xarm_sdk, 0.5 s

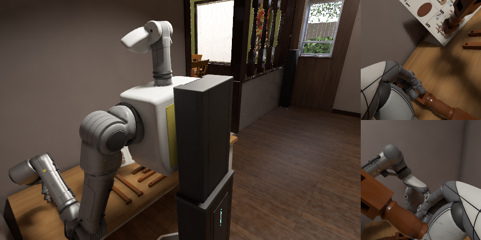R 458 65 836, -29 59 -75, 65 70 30, 31, tips 14 25 134, 25 71 135, 7 72 135, -11 74 131. L 550 279 738, 0 0 -100, -76 65 0, 59, tips 12 -13 134, 25 -88 135, 6 -88 135, -11 -89 131. Base. Camera -409 541 1411, 55 -74 -39, -82 -58 -4
right.set_servo_cartesian([458.4, 65.2, 835.5, 158.2, -36.0, 150.2])
right.set_gripper_position(253)
right.move_thumb(14.3, 24.6, 134.0)
right.move_index(24.8, 71.5, 135.2)
right.move_middle(6.9, 71.9, 135.1)
right.move_ring(-11.4, 73.7, 131.4)
left.set_servo_cartesian([550.2, 278.7, 737.9, 180.0, 0.1, -130.6])
left.set_gripper_position(483)
left.move_thumb(12.4, -12.8, 133.5)
left.move_index(25.4, -87.9, 135.4)
left.move_middle(6.1, -87.8, 134.8)
left.move_ring(-11.2, -88.6, 131.1)
base.move(0.0, 0.0, 0.0)

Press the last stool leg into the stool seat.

right.set_servo_cartesian([443.7, 21.7, 869.2, 152.6, -51.0, 144.1])
right.set_gripper_position(132)
right.move_thumb(13.3, 54.6, 124.0)
right.move_index(23.3, 56.7, 130.8)
right.move_middle(6.4, 64.0, 132.7)
right.move_ring(-10.9, 68.2, 129.5)
left.set_servo_cartesian([550.2, 278.5, 738.0, 179.9, 0.2, -130.6])
left.set_gripper_position(485)
left.move_thumb(12.0, -12.3, 133.5)
left.move_index(25.4, -88.1, 135.4)
left.move_ring(-11.2, -88.7, 131.1)
base.move(0.0, 0.2, 0.0)
